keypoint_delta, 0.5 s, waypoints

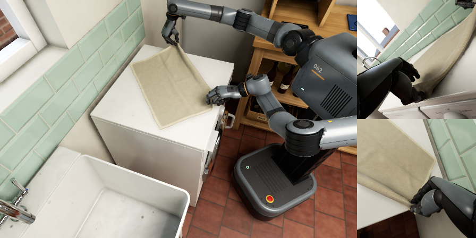R -31 746 1115, 40 90 15, -84 43 -34, 0, tips 16 34 125, 24 51 125, 6 51 124, -14 43 56. L 158 795 704, -42 91 1, 91 42 -1, 38, tips 17 -19 123, 26 -73 125, 6 -74 124, -13 -40 67. Camera 825, -1 80 60, 100 2 0

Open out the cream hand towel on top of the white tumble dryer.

R497503500514491506523489509t504535485i499483493m500487493r500500500 L500501500504501500496497500t500501501i500500500m500500500r500499500
